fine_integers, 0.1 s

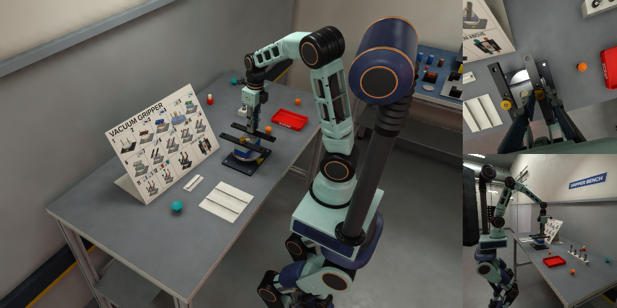R 424 -141 994, 0 0 -100, -4 -100 0, 25. Base. Camera -143 887 1857, 41 -63 -65, -84 -55 0
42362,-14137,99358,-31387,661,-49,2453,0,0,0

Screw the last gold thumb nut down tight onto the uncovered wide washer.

42285,-14183,99558,-31127,-4053,-43,3973,-1,-22,-1
